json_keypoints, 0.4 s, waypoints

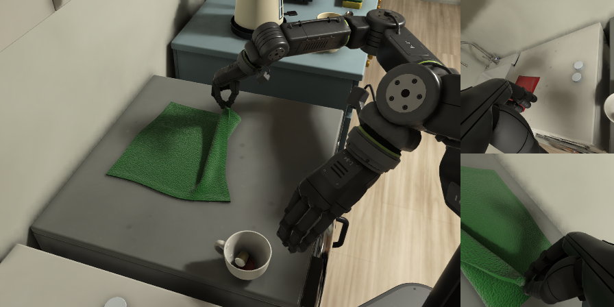R 346 -596 914, 4 -2 -100, 83 -56 4, 1, tips 13 31 105, 20 44 106, 5 44 105, -8 35 47, -18 35 42. L 470 -66 1119, 0 0 -100, -100 0 0, 81, tips 13 10 103, 18 -89 104, 3 -90 105, -11 -90 102, -24 -88 86. Camera 733 207 1586, -32 -65 -69, -89 45 0
{"right": {"points": [341.9, -593.0, 1034.2, 337.6, -590.0, 913.8, 354.8, -601.6, 914.7], "thumb": [12.6, 30.9, 105.1], "index": [19.5, 44.1, 105.7], "middle": [5.2, 44.5, 104.8], "ring": [-8.1, 35.4, 47.1], "little": [-18.3, 35.1, 42.4]}, "left": {"points": [470.2, -65.7, 1238.7, 419.7, -65.6, 1118.8, 520.3, -65.5, 1118.6], "thumb": [12.7, 10.3, 103.3], "index": [17.7, -89.0, 104.3], "middle": [3.3, -89.5, 105.2], "ring": [-10.5, -90.1, 102.1], "little": [-23.7, -87.9, 85.7]}}

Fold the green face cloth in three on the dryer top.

{"right": {"points": [361.5, -618.5, 994.4, 358.0, -616.7, 874.1, 374.2, -628.3, 875.1], "thumb": [14.0, 49.8, 97.5], "index": [17.4, 34.7, 101.8], "middle": [4.6, 37.7, 101.3], "ring": [-8.2, 35.5, 47.0], "little": [-17.8, 33.8, 43.4]}, "left": {"points": [470.1, -65.5, 1238.6, 419.7, -65.6, 1118.6, 520.3, -65.5, 1118.6]}}
